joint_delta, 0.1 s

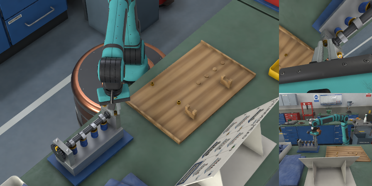R joints 68 9 83 0 88 165, 323 -643 167, -1 0 -100, -80 -60 1, 12. Camera 888 -1549 1533, -29 57 -77, 90 43 -2

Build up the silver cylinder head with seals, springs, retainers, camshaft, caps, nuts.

R501501498505503498514
